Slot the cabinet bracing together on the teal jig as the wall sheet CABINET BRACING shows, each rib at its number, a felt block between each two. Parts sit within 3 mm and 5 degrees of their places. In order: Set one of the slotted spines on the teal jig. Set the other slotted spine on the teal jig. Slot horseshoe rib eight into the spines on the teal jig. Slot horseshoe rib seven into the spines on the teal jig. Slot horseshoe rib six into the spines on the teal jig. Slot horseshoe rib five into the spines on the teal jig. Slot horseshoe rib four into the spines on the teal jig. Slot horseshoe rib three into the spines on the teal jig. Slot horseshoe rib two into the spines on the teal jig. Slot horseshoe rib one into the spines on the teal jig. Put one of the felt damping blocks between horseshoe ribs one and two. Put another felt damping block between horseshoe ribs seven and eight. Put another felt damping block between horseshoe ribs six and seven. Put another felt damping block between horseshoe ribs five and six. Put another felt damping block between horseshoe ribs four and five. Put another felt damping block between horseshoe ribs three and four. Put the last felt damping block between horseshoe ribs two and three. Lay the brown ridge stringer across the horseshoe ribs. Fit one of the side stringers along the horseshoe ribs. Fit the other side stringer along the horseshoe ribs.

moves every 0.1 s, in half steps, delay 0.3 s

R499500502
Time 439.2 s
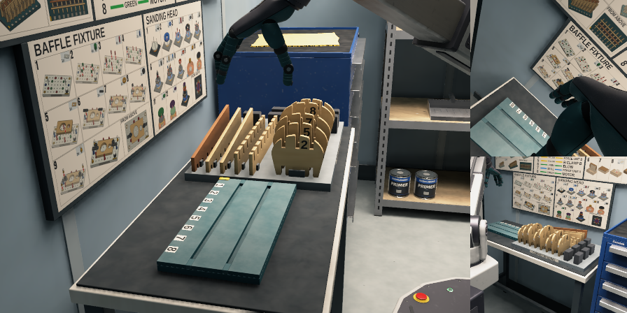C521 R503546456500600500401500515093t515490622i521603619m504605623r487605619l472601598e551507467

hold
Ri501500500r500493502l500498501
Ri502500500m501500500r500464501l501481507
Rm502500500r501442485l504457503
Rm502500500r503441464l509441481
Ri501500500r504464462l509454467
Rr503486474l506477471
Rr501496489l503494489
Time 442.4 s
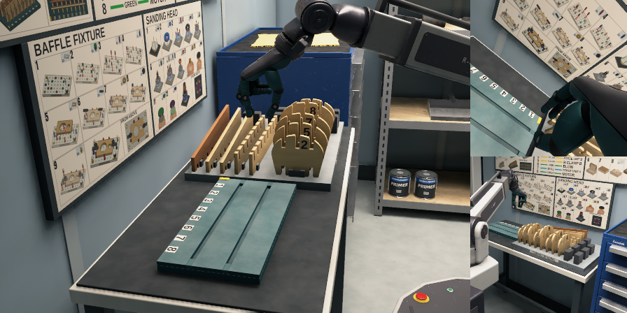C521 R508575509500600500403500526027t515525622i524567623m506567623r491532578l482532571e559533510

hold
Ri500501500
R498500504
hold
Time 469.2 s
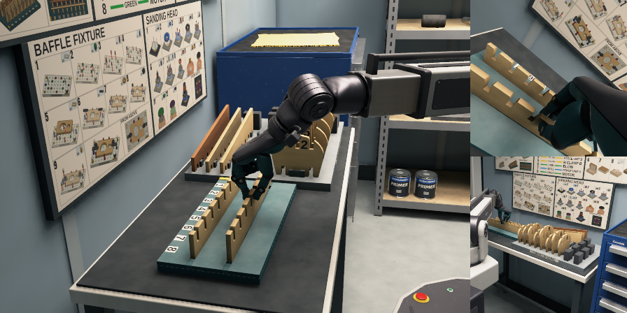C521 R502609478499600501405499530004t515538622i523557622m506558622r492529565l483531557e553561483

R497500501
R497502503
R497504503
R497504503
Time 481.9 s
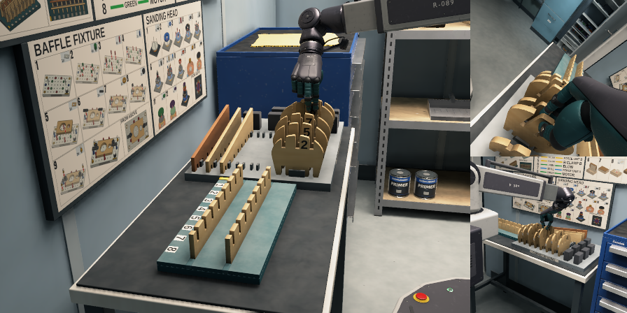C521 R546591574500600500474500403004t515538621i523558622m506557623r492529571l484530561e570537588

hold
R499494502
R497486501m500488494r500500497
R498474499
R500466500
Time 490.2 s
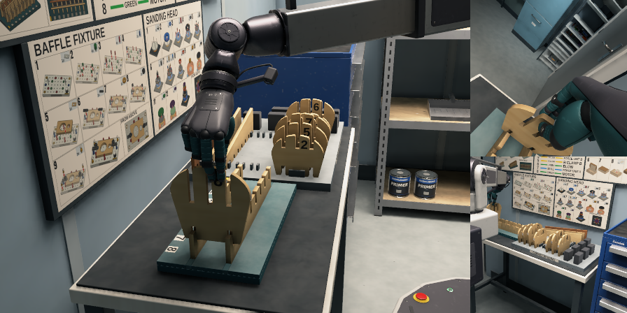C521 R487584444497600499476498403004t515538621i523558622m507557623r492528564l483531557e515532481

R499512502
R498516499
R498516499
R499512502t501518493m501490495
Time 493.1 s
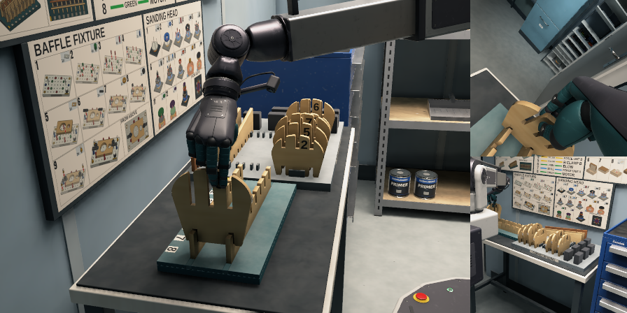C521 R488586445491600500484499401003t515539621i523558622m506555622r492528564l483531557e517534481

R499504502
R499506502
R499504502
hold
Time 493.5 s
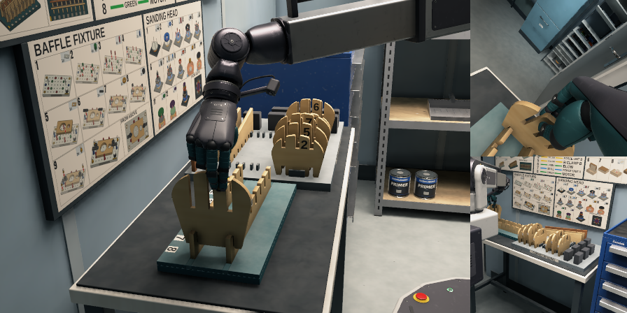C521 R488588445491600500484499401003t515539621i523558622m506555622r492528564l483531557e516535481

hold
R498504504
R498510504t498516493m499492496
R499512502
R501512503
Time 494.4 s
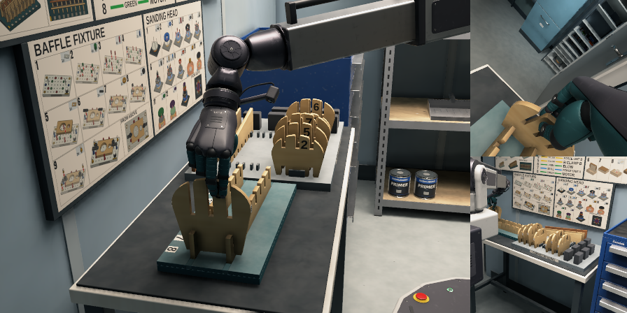C521 R488591445491600500484499401003t514539621i522558622m506555622r492528564l483531557e516538481

R498506504
hold
hold
Rt499508497i500496499m500496498r500500499
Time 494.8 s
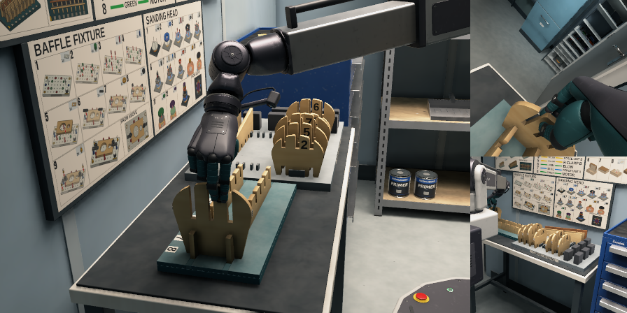C521 R488593445491600500484499401003t514539621i522558622m506556622r492528565l483531557e516539481

Rt501500500i501500500m500499500r500499500
Rt500499500i500501500m500501500r499500500
Rr500500499
Rt500500499i499501500m500501499r500501500
Ri500501500
Rt500496500i500505500m500505500
Rt500492500i500507500m500509500r500501504l500500502
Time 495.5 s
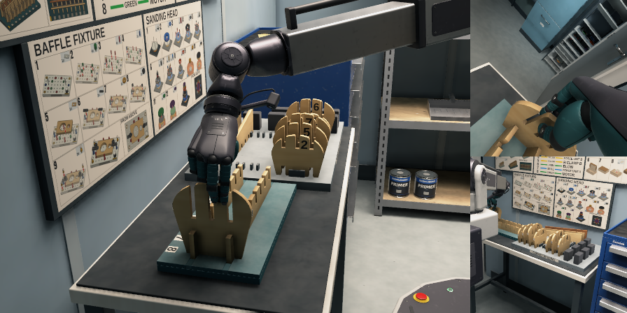C521 R488594445491600500484499401007t514536622i523559622m506558622r492528565l483531557e516540481

Rt500493501i501506501m500507501r499501506l500500508
Rt500497501l500500506
Ri501500500l499501508
Rt501500500m501500500r500501503
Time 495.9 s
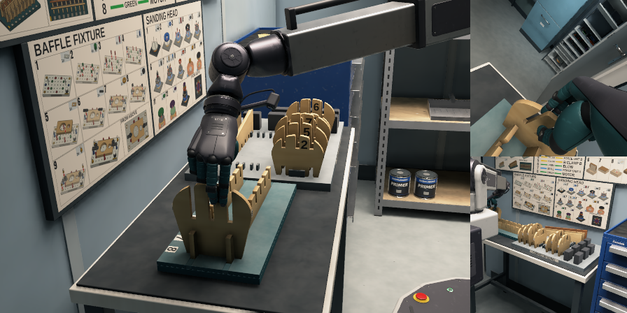C521 R488594445491600500484499401021t514530621i523566623m506565622r492529569l483531560e516540481

Rr500501503l500501506
Rr500501503
Rr500501503
R499494502r500500502l500501502
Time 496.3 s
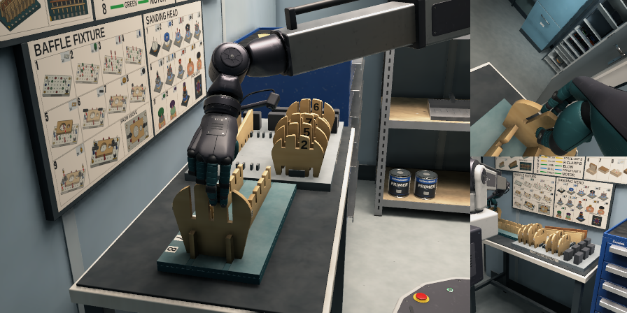C521 R488594445491600500484499401022t515529622i524566623m506566623r491531575l482532567e516540481

R499484502
R499468502
R500452500
R500446500
R499452502
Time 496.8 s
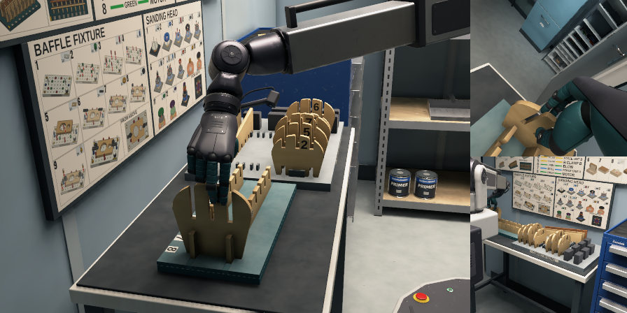C521 R488591445491600500484499401022t515529622i524566623m507566623r491531578l482532570e516537481

R498466504
R497476503
R499488502
R499496502
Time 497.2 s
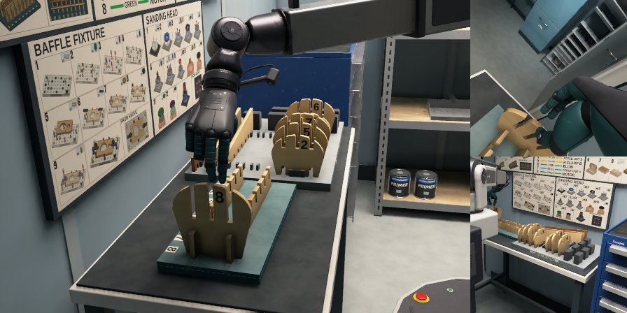C521 R488581445491600500484499401022t515529622i524566623m507566623r491531578l482532570e516528481

hold
hold
hold
B496500500
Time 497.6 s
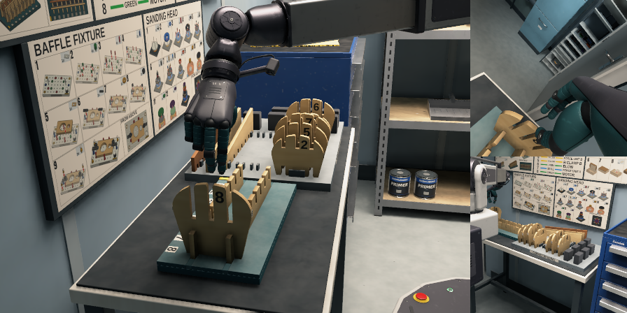C521 R487578445491600500484499401022t515529622i524566623m507566623r491531578l482532570e516527481

B483500500
B468500499
B458500499
B456500499
B463500499
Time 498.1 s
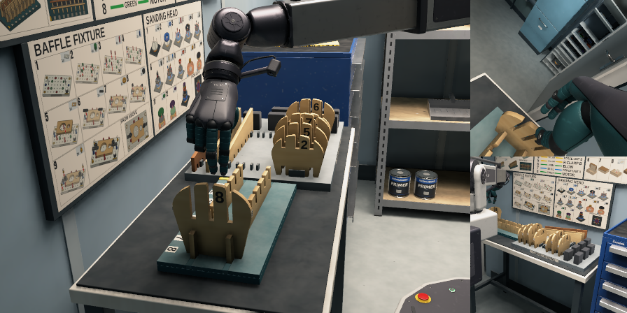C521 R492579444492600500484499401022t515529622i524566623m507566623r491531578l482532570e524527480

B477500500
hold
hold
hold
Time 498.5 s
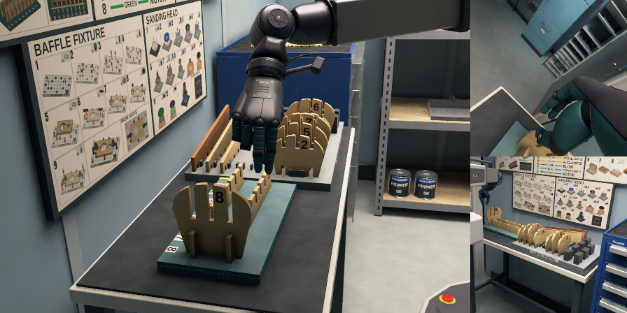C521 R510578442491600500483499401022t515529622i524566623m507566623r491531578l482532570e538527478

hold
R503498512
R504500526
R509500541
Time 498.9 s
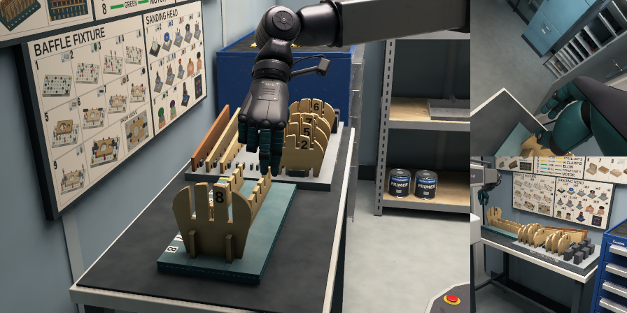C521 R510579442492600500483499401022t515529622i524566623m507566623r491531578l482532570e539527478

R515498556499502497500
R524500573
R526500587501502498500
R526498593502504496500
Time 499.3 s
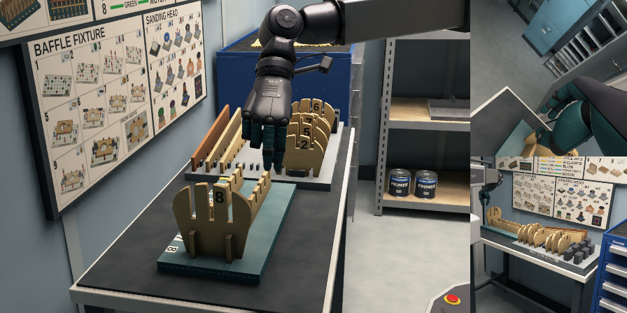C521 R512578448491600500483499401022t515529622i524566623m507566623r491531578l482532570e541527485

R526498593
R526500593501502498500
R527502592502502496500i500501500
R528502594500502496500i500499500
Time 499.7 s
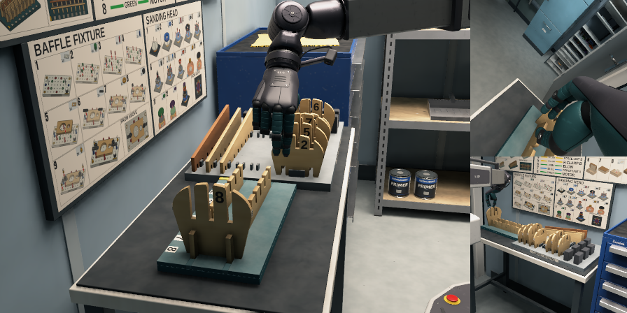C521 R517578467493600500481499402022t515529622i524566623m507566623r491531578l482532570e548527502

R528500594500502496500i500499500
R525498595502504496500
R523498594
R525500595502502496500
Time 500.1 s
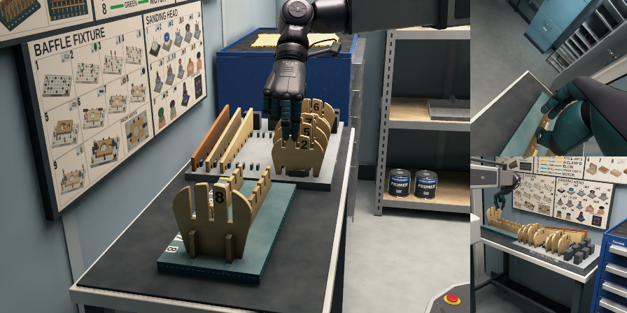C521 R524579487495600500479499402022t515529622i524566623m507566623r491531578l482532570e554527520

R523502594502502496500
R524502593502502496500
R527500592502502496500
R526498593501502498500
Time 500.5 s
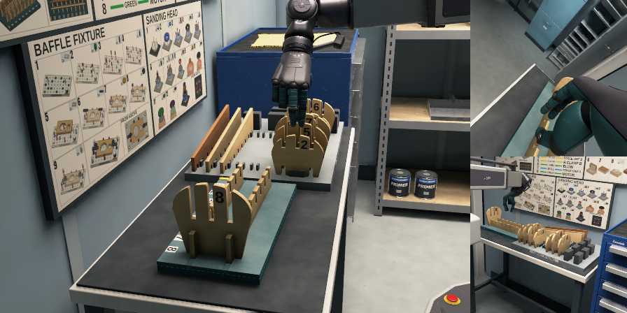C521 R529578508497600500477499403022t515529622i524565623m507566623r491531578l482532570e559527537

R526498593501502498500i500501500
R524498588502502496500t500501500
R520500582502502496500
R517512572502502496500
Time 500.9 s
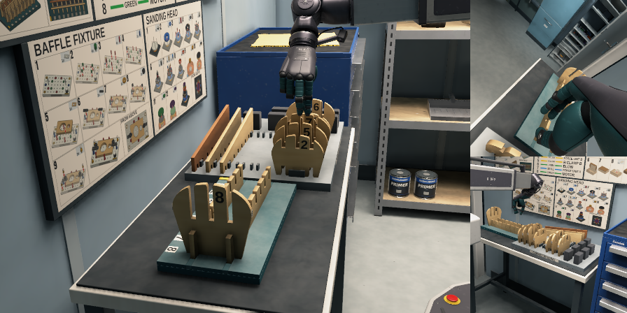C521 R535578529498600500475499403022t515529622i524565623m507566623r491531578l482532570e564527554

R516524561i500499500
R509526545
R505522535
R504518526
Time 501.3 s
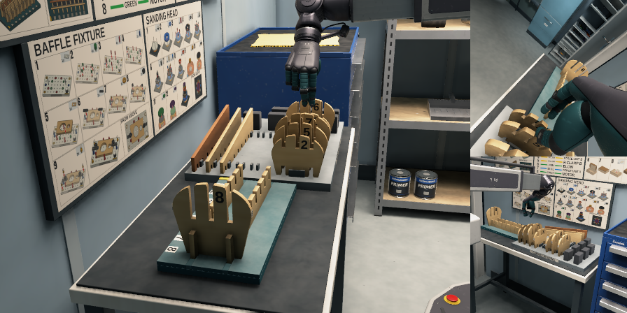C521 R540580546500600500474500403021t515530622i524566623m507566623r491531578l482532570e567529567

R504512517
R501504507
hold
R497500501
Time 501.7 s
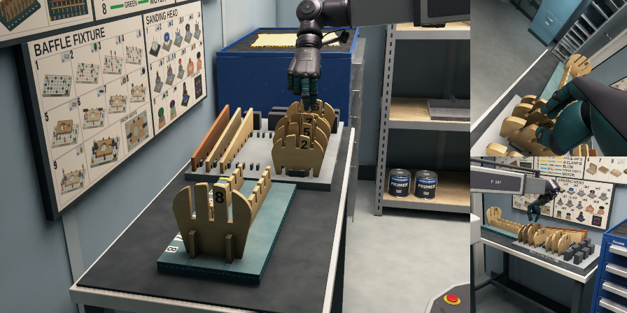C521 R542585553500600500474501404021t515530622i524565623m507566623r491531578l482532570e568532571

hold
hold
R500500500
hold
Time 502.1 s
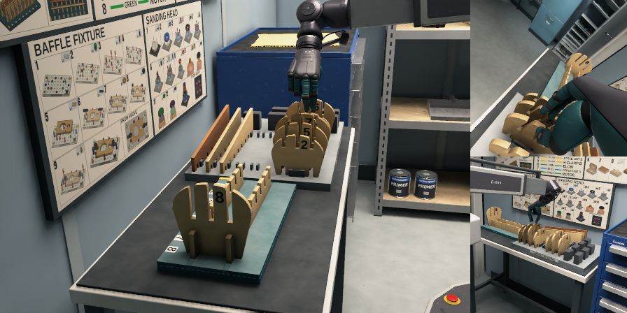C521 R542585553500600501474501403021t515530622i524565623m507566623r491531578l482532570e568532572

R498502499
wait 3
R499506502
R498512504
R496518505497500501500
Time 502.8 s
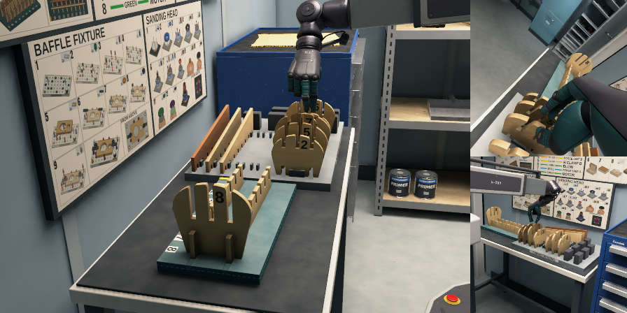C521 R542585553500600501474501403021t515530622i524565623m507566623r491531578l482532570e568532571

R495524502
R496524500
R498520499
R500514500
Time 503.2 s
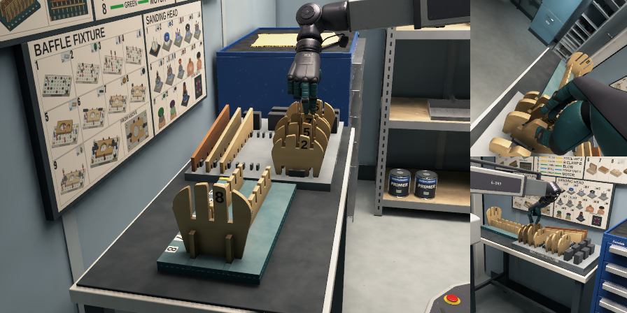C521 R541588553500600500474500403021t515530622i524565623m507566623r491531578l482532570e568536572

R500510500
hold
R499502502
hold
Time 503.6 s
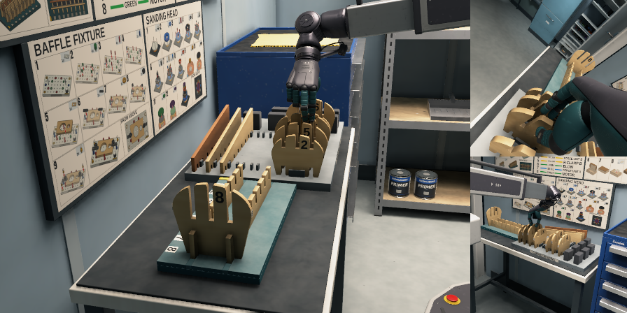C521 R541592553500600500474500403021t515530622i524565623m507566623r491531578l482532570e567538572

hold
Rt500501500i500499500m500499500
Rt500505500i500496500m500496500
hold
Rt500505500i500496499m500496500
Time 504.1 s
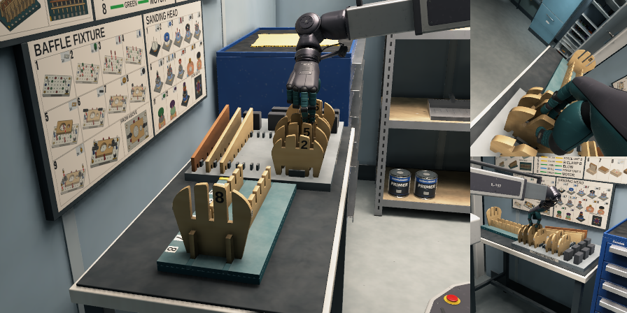C521 R541593553500600500474500403020t515530622i524565623m507566623r491531578l482532570e567539572

Rt500504500i500496499m500496500
Rt500504500m500496500
Rt500504500i500500501m500496500
Rt500499500m500495500
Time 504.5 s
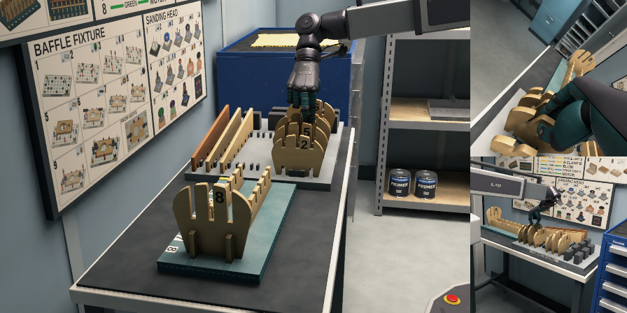C521 R541593553500600500474500403009t515536622i524560622m507561623r491531578l482532570e567539572

Rt500505498i499502500m499498499r500500499
Rt501513494i499498499m499495497r500499496l501499497
Rt502521490i499493498m499492495l502499496
Ri499493498m499490495r500499496
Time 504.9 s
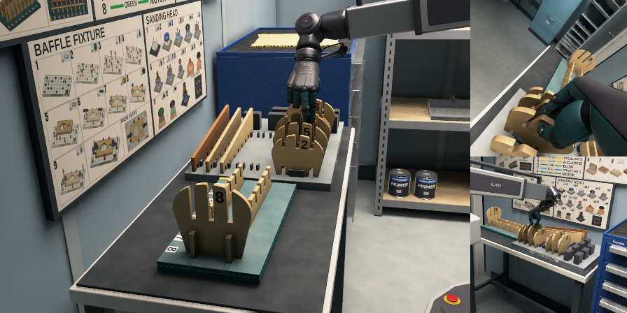C521 R541593553500600500474500403008t515536622i524560622m507558623r491531578l482532570e567539572

Rt502517492m499489495r500499496l502500496
Ri499493498r500499496l501499496
Rr500499496l501499496
Rr500499496l501499496
Rr500499496l501500497
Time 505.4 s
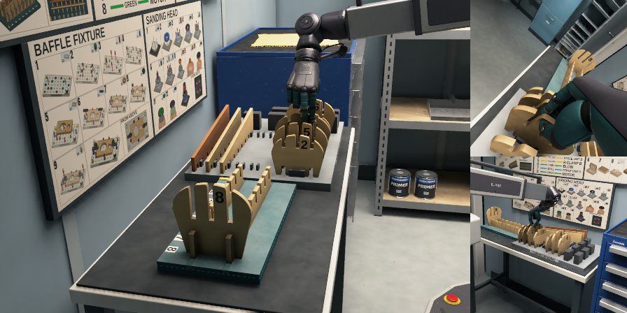C521 R541593553500600500474500403004t515540621i523559622m506558623r492530573l483531564e567539572

Rr500499496l501500497
Rt502517493r500499496
hold
Rr500500497l500501499
hold
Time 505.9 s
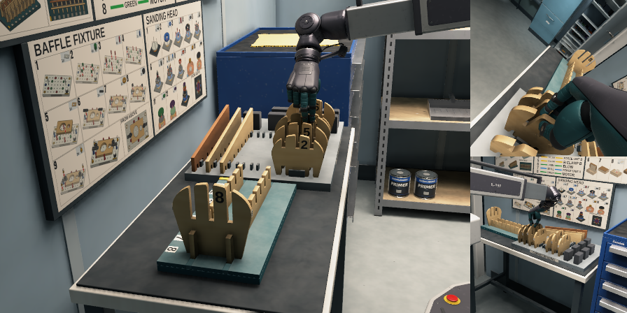C521 R541593553500600500474500403004t515540621i523559622m505558622r492528567l484530558e567539572

R499492502
R499484502
R498474499r500501498
R498466499
R494458504
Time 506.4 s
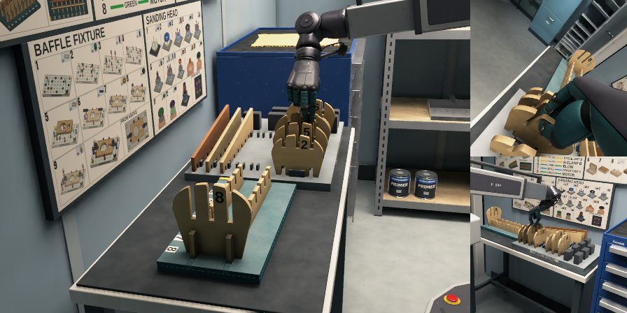C521 R541591553500600500474500403004t515540621i523559622m505558623r492528565l483531557e567537572

R484456506
R460458512
R437464515
R418466520
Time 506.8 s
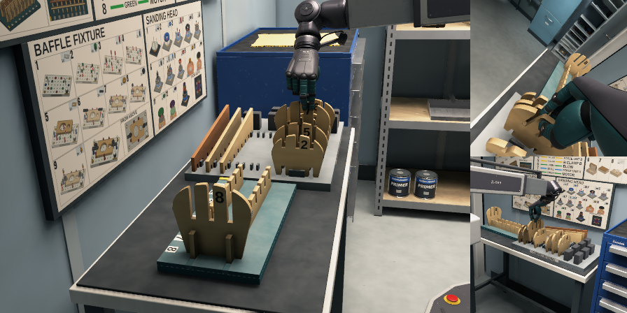C521 R539582554500600500474500403004t515540621i523559622m505558622r492529564l483531557e566530573

R410468523
R409468520
R416472508
R435482479
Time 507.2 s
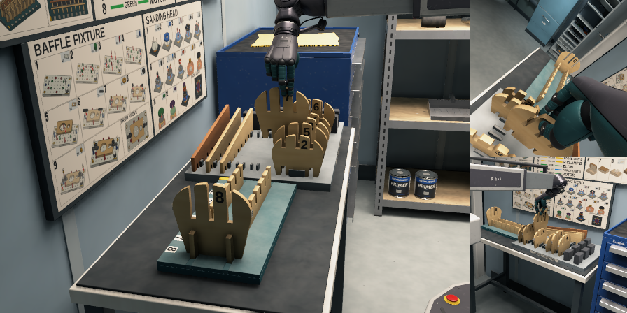C521 R523574558500600500474500403004t515540621i523559622m505558622r492529564l483531557e549523577

R455490446
R471496420
R481502407
R485500402
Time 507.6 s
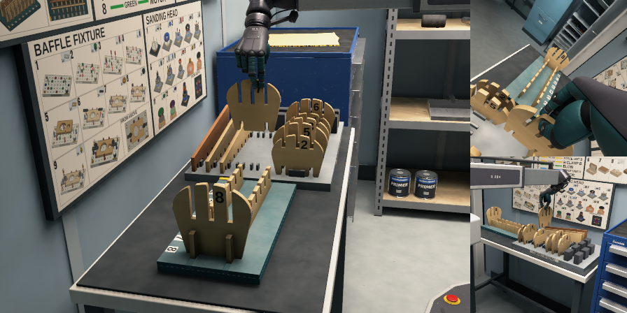C521 R508570553501600500474500403004t515540621i523559622m505558622r492529564l483531557e535520573

R487496401
R484494404t501516493i498492498
R478494404
R477496406499500502500
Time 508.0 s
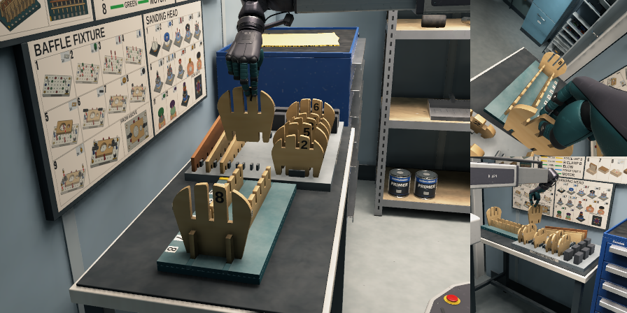C521 R504570531500600500474500403004t515540621i523559622m505558622r492529564l483531557e532520555

R481498405
R482498403499498502500
R483498402
R484500404
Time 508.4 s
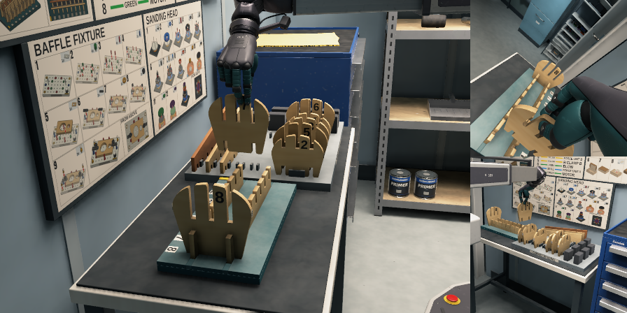C521 R500569510500600500474500403004t515540621i522560622m505558622r492529564l483531557e528519536

R483504406498500504500
R482504408
R482502410
R483500412
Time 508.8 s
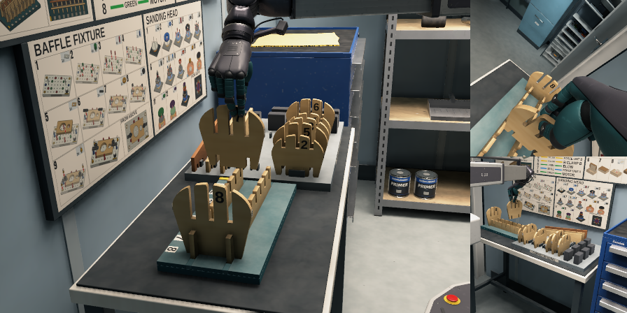C521 R496570488499600501475500403004t515540621i522560622m505558622r492529564l483531557e525519517

R486502420497498501500
R488506436t500515493m500489494
R491510450499500502500
R492516462
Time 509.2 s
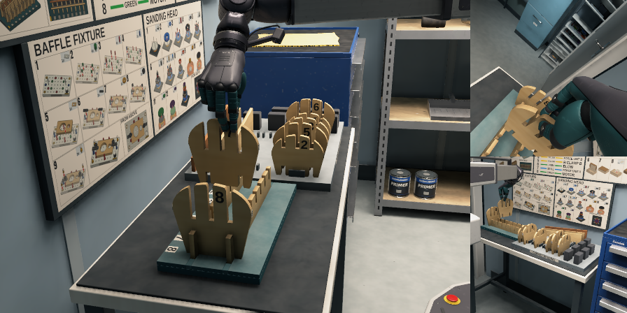C521 R492571468498600500476500403004t515540621i522560622m505558622r492529564l483531557e521520500

R493520471
R496520474
R496516479
R497512488
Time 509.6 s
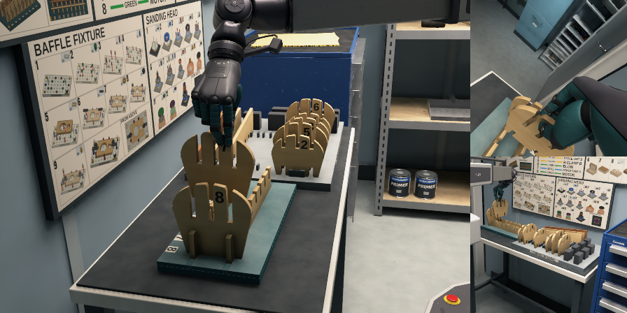C521 R490574458498600500476500403004t515539621i522559622m506557622r492529564l483531557e519523491

R498508495
hold
R500500500
hold
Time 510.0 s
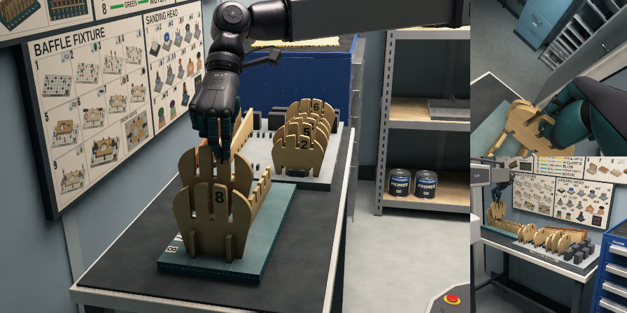C521 R490578455498600500476499403004t515539621i522559622m506557622r492529564l483531557e518526488

Rt500516493m500490495
hold
hold
R498496504
hold
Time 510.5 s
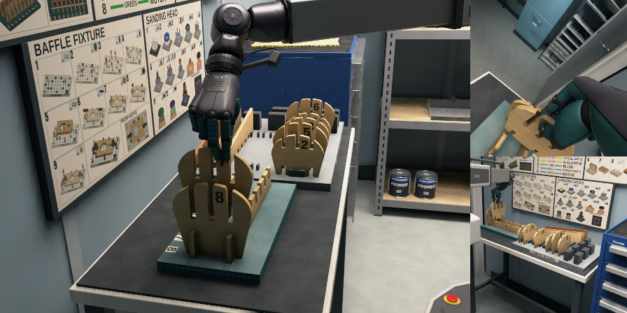C521 R490578454498600500476499403004t515539621i522559622m507557622r492529564l483531557e518526488

hold
hold
R506502502498494499500
R510506502498490499500
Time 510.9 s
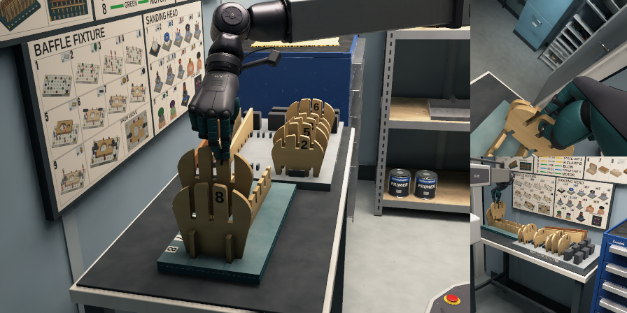C521 R490577455498600500476499403004t515539621i522559622m507557622r492529564l483531557e518526488

R506508502
R502508501
R501510503
R501512503
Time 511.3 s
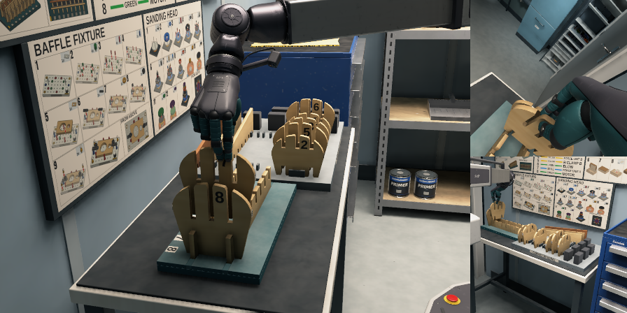C521 R491578455498600499480499402004t515539621i522559622m507557622r492529564l483531557e518527489

R499514502
R499516502
R501514503
R499510502
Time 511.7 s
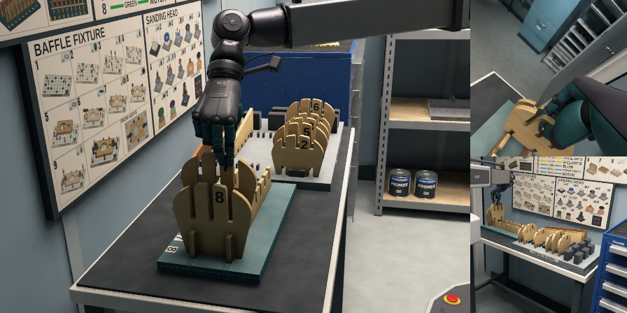C521 R491581455498600499480499402004t515539621i522559622m507557622r492529564l483531557e518530489

R499508502
hold
R501500503
hold
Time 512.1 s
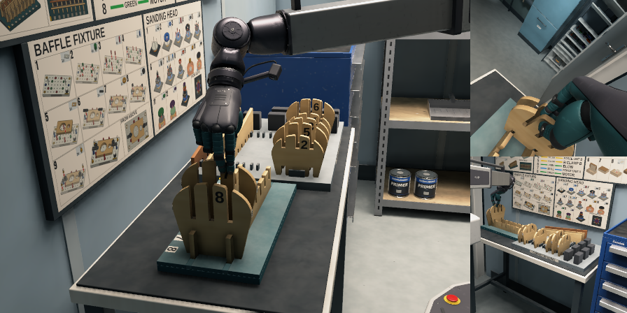C521 R491584455498600499480499402004t515539621i522559622m507557622r492529564l483531557e518533489

hold
R497502501
R498504499
R500506500
R500506500
